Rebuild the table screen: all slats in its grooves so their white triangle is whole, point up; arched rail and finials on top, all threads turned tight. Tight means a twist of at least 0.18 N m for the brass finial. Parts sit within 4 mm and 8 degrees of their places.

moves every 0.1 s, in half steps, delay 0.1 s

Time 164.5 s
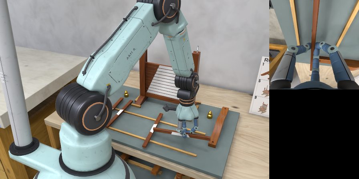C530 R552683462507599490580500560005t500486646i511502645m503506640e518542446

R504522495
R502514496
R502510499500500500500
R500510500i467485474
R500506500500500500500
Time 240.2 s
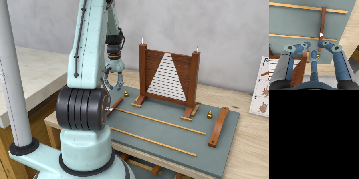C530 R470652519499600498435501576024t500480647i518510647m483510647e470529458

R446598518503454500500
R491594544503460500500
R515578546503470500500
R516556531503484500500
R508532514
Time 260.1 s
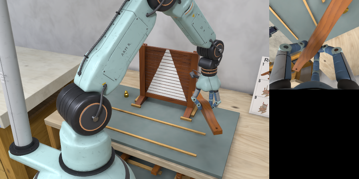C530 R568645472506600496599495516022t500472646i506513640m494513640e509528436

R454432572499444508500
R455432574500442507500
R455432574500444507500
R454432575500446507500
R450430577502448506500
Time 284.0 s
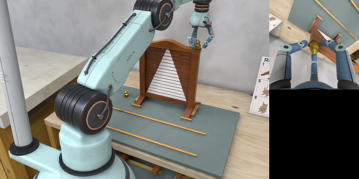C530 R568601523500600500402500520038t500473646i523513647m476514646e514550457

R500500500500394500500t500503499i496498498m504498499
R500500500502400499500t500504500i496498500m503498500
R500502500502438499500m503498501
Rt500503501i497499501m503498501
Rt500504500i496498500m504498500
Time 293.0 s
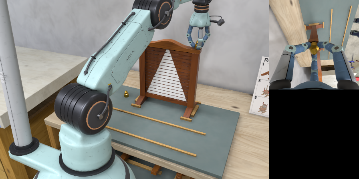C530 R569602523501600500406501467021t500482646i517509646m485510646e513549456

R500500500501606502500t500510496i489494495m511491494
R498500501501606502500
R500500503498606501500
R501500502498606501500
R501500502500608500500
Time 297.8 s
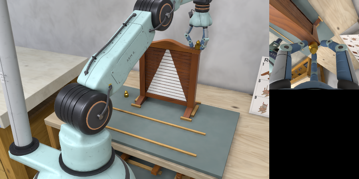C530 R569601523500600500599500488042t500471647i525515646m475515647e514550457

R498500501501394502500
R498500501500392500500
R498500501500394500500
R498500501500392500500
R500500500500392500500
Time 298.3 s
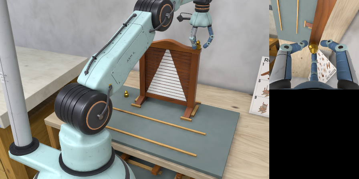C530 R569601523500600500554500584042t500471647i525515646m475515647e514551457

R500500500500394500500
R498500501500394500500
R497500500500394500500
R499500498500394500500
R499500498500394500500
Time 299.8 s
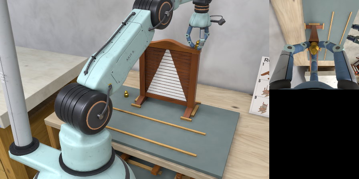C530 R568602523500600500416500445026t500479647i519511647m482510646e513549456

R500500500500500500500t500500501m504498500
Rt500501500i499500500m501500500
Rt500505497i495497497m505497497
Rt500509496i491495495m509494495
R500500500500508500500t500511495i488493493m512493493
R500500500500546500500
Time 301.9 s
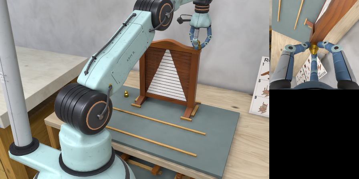C530 R569602523500600500559500581021t500481646i517509646m485509646e514550457

R503500500500608500500
R502500499500608500500
R502500499500606500500
R502500499500606500500t500510496i488496495
R502500499500606500500
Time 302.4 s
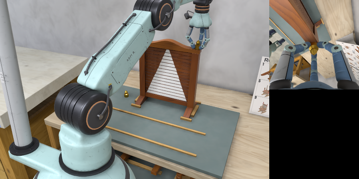C530 R569602523500600500600500492021t500481646i516509646m485508646e514550457

R502500499500608500500m510492494
R502500499500608500500
R500500500499606498500
R500500500499606498500
R500500500500606500500
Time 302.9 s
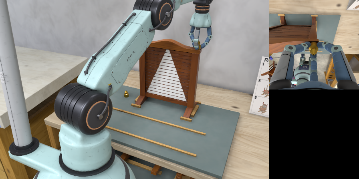C530 R569602523500600500537500407021t500481646i515509646m484508646e514549456

R500500500500606500500
R500500500500602500500
R500500500500562500500
hold
Rt500507497i494496497m508494496
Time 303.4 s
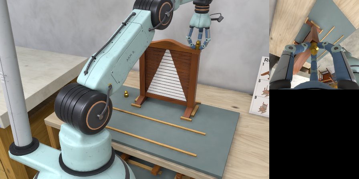C530 R569602523500600500461500408021t500481646i515510646m484508646e514549456

R500500500500500500500
hold
Rt500505498i495497498m506496497
Rt500502499i498499499m502499499
Rt500499500i501501500m499500500
Rt500497500i503502500m497501500
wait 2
R500500500500494500500t500495500i505503500m495503500
R500500500500458500500t500494500i506503500m494504500
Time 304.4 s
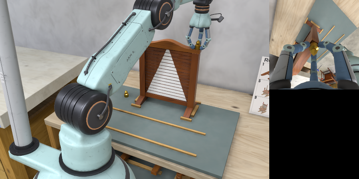C530 R569602523500600500460500408028t500478646i519511646m481510646e514549456

R500498500500420500500t500495500m495504500
R500498500500402500500t500497500
R502498499500400500500
R503498500500400500500
R501500502500400500500
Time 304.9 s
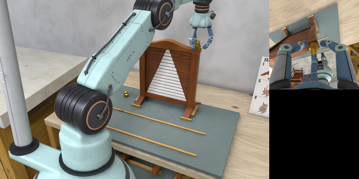C530 R569602522500600500529500404041t500471647i524514646m475514647e514549456

R501500502500400500500
R500498500500400500500
R500500500500400500500
R501500502501400502500
R501500502501400502500
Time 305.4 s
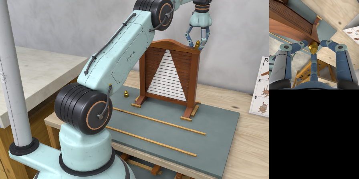C530 R569602523500600500595500468041t500471647i525514646m475514647e514550457

R500500500500400500500
R498498501500400500500
R498498501500398500500
R500500500500398500500
R500500500500400500500
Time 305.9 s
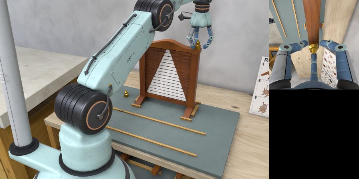C530 R569601523500600500581500559041t500471647i525514646m475514647e514551457

R498500501500400500500
R498502501500400500500
R498502501500398500500
R500502500500400500500t500505500i497498500m504498500
R499500498500400500500t500503499i496498499m504498499
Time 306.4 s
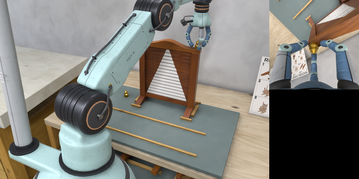C530 R569602523500600500497500600041t500471647i525514646m475514647e514550457

R499500498500400500500t500503500i497498500m503498500
R497502500500400500500t500503499i497498499m504498499
R500502500500406500500t500503501i497498501m503499501
R500500500500442500500t500504501i497498501m503498501
R500500500500480500500t500504501i497498501m503498501
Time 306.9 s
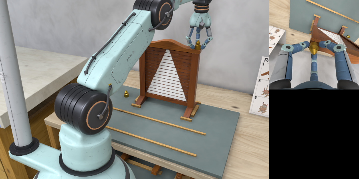C530 R569602523500600500415500553030t500477646i520511646m480511647e514550457

Rt500505500i496497500m505497500
Rt500506500i495497500m505497500
Rt500501499i499500499m505497499
Rt500504498i495497498m504498498
Rt500508496i491494495m509495495
R500500500500506500500t500509496i489494495m509495495
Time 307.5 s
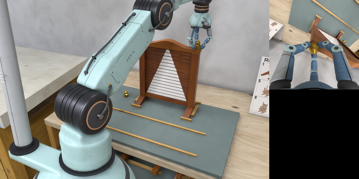C530 R569602523500600500413500550023t500480647i518510647m484509647e513550457

R500500500500540500500i490494495
R500500500500578500500
R500500500500596500500t500508497
R501500502500598500500i489495495m508494495
R501500502500598500500t500509496i488494494m509493494
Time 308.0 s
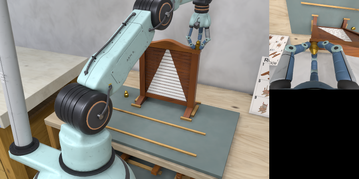C530 R569602523500600500455500589021t500481647i517509647m485509647e514550457

R500500500500598500500t500511495i487493493m510492494
R500500500500598500500i486493493
R501500502500598500500m511492494
R501500502500596500500
R502500499500596500500
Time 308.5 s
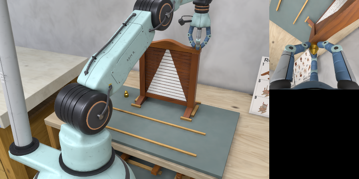C530 R569602523500600500537500593020t500481647i517509646m485509646e514550457

R502500499500598500500
R501500502500598500500
R501500502500596500500
R502500499502590499500
R502500499502556499500
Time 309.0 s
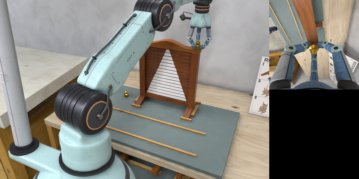C530 R569602523500600500596500527020t500481647i516509646m485508646e514551457

R501500502500520500500
Rt500510496i489495495m508492495
R501500502500500500500t500509497i491495496m507493496
Rt500510496i489495495m509493495
Rt500512495i488494494m510493494
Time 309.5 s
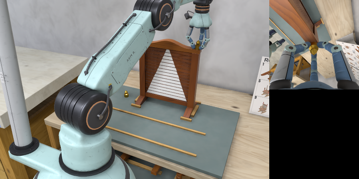C530 R569602523500600500600500502021t500480647i516509646m485508646e514550457

Ri488493494m511492494
Rt500519491i480488488m519488488
Rt500528483i469482476m531481476
R500500500500516500500t500533478i464479469m535479469
R500500500500550500500i465479470m535479469
R502498499500576500500t500532479
R502498499500584500500t500531480i466478470m534477470
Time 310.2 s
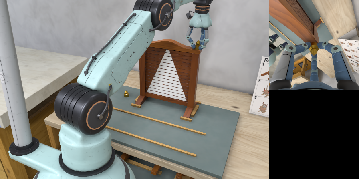C530 R569602523500600500599500484018t500482646i514509646m486509646e514550457

R500498500500568500500
R501498502499536498500
R501498502
hold
hold
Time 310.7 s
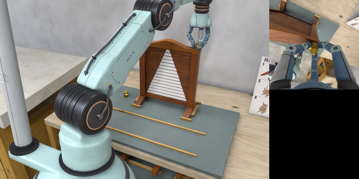C530 R569602523500600500581500441018t500482646i516508646m487509646e514550457

hold
R502498499502528499500
R500498500500556500500i464480470m532476470
R500498500500566500500
R501498502500564500500m531474471
R502498499500540500500
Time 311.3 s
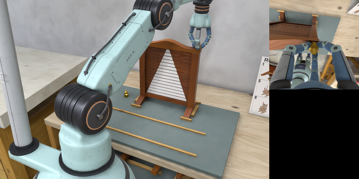C530 R569602523500600500552500415018t500482646i517507646m488510645e514549456

R502498499500516500500i462482470m529473471
hold
Ri461484469m527472471
R503498500500502500500
R503498500500512500500
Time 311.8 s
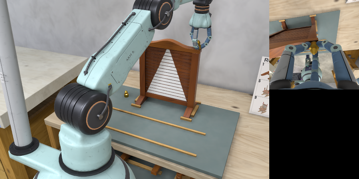C530 R569602523500600500541501409018t500482646i518506646m490510645e514549456

R502500499500520500500t501532479i460485469m526471471
R502500499500514500500
R502498499499506498500
R503498500
R503498500500502500500t501532479i460486469m526470471
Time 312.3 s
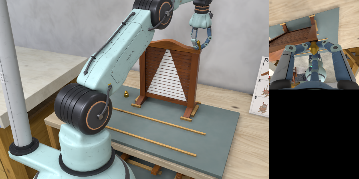C530 R569602523500600500532500405018t500482646i517506646m489510645e513549456

hold
Rt501532479m525469471
Rt501529482i463484472m526472472
Rt501514493i481493491m514488491
Rt500499500i500500501m500501500
Rt500498500i502502500m498501500
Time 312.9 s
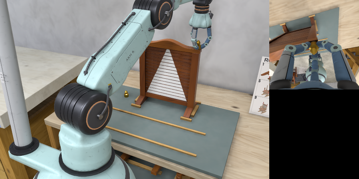C530 R569602523500600500532500405019t500481646i518506646m489510645e513549456

Rt500496500i503502500m496501500
Rt500494499i505504499m492502499
Rt500494500i504505500m491501500
Rt500498500i502504500m492501500
Rt500498500i502504500
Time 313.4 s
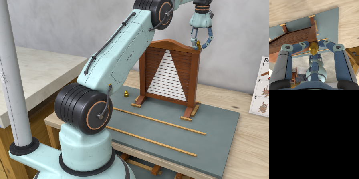C530 R569602523500600500531500405033t500474646i522510646m480513646e513549456

R500496500502500499500t500498500i503503500m497501500
R499488498505500496500i502502500
R499478498508500494500
R498468497510500490500
R496462495513500488500
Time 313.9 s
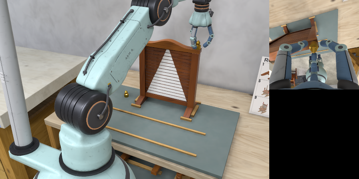C530 R569599522504600505531503405041t500472646i525514646m475514646e510542453

R493458490516500488500t500501500i499499500m501499500
R486468478510498493500t500503499i495497498m505497498
R480482467502494496500t500501500i499500500m500500501
R468492444498482497500t500506498i492496497m507496497
R451494422496468498500t500499501i501501501m499501501
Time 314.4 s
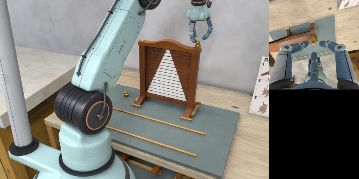C530 R566591518511599513534509406036t500473646i522513646m478513646e503529444

R428510431493456498500t500499501
R408536464492450496500
R403558501490444497500
R404568522490440497500
R411570535490438497500
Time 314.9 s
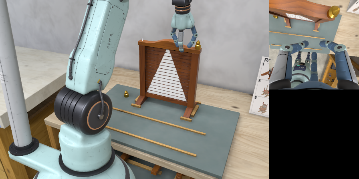C530 R546598506510599512570502428037t500473647i523513646m477514646e489516432

R414568539490436497500
R418568544492434496500
R419568546493432498500
R420568543492432499500
R421568542494432499500
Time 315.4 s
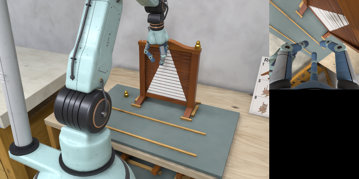C530 R522617516507599508598494483037t500473647i523513646m477514646e484519440

R421566544494432499500
R421566544494432499500
R420566543494432499500
R418568544496430501500
R422570546496432501500
